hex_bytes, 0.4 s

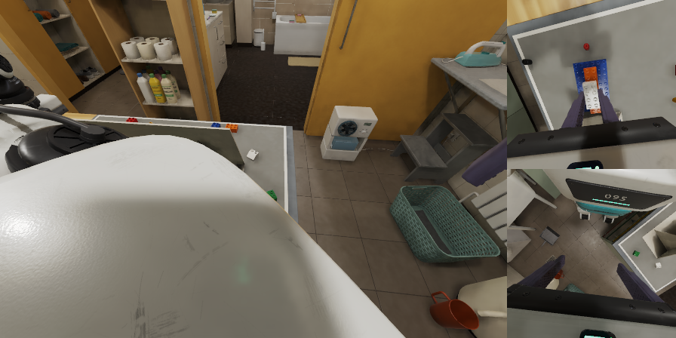R 208 98 32, 0 100 0, -58 0 82, 128. L -558 404 412, 0 100 0, 18 0 98, 30. Base. Head 54 49. Camera 490, 0 75 66, 100 0 0

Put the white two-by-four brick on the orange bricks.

8008008008008008000007F782D8307FE80181AD71800800800800800
